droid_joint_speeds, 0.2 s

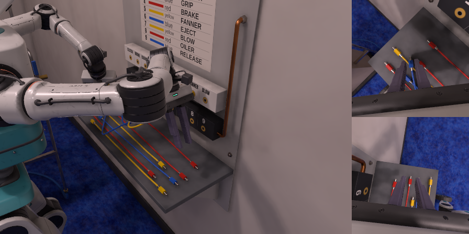R joints 101 50 -104 104 -100 100 -38, 468 -341 147, 4 -38 -92, -100 -1 -3, 26. L joints 96 30 -111 111 -107 87 -43, 450 178 69, 22 30 -93, 80 -60 0, 22. Torso joints 359. Camera 7 -901 687, 52 67 -53, 80 -61 1

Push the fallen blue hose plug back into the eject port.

[0.00, 0.00, 0.00, 0.00, 0.00, 0.00, 0.00, 0.79, -0.08, -0.03, -0.04, -0.05, -0.08, -0.05, 0.02, 0.83, 0.000]
